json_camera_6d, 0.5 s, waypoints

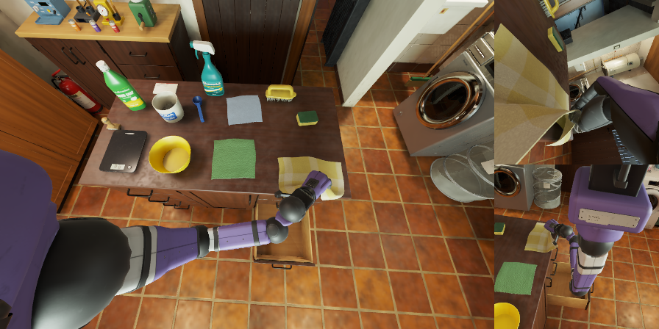R 285 79 660, 57 27 77, 40 -92 3, 0, tips 15 42 123, 18 52 120, 4 49 123, -13 48 120, -28 49 106. Base. Camera 1308, 0 -36 -93
{"arm": {"position": [0.285, 0.079, 0.660], "rotation": [-0.717, -0.295, 0.632, 0.400, -0.916, 0.025], "gripper": 0.000, "thumb": [0.015, 0.042, 0.123], "index": [0.018, 0.052, 0.120], "middle": [0.004, 0.049, 0.123], "ring": [-0.013, 0.048, 0.120], "little": [-0.028, 0.049, 0.106]}, "base": [0.000, 0.000, 0.000]}

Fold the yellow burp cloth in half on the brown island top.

{"arm": {"position": [0.288, 0.038, 0.672], "rotation": [-0.729, -0.069, 0.681, 0.400, -0.850, 0.343], "gripper": 0.000, "thumb": [0.019, 0.067, 0.110], "index": [0.020, 0.039, 0.115], "middle": [0.004, 0.042, 0.120], "ring": [-0.013, 0.048, 0.120], "little": [-0.028, 0.049, 0.106]}, "base": [0.000, 0.000, 0.000]}
